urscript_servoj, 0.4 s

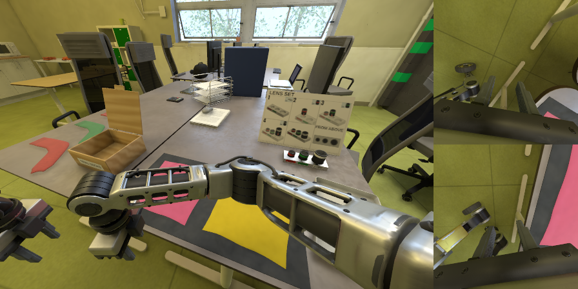R joints 66 -9 -82 82 65 -98 15, 342 132 69, 0 0 -100, 96 -27 0, 42. L joints 92 71 -108 106 -94 74 -70, 402 352 69, 0 -1 -100, 96 -27 0, 42. Torso joints 338. Base. Camera 124 -25 498, 78 -23 -58, -28 -96 0
servoj([1.1558, -0.1643, -1.4369, 1.4399, 1.1360, -1.7035, 0.2539]) # right
rq_move(157) # right
servoj([1.6000, 1.2351, -1.8865, 1.8467, -1.6346, 1.2918, -1.2295]) # left
rq_move(158) # left
set_torso([0.338])
set_base([0.000, 0.000, 0.0000])

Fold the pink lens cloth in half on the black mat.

servoj([1.1557, -0.1630, -1.4365, 1.4389, 1.1365, -1.7026, 0.2519]) # right
servoj([1.5997, 1.2323, -1.8865, 1.8444, -1.6340, 1.2922, -1.2287]) # left
set_base([0.005, 0.000, -0.0400])
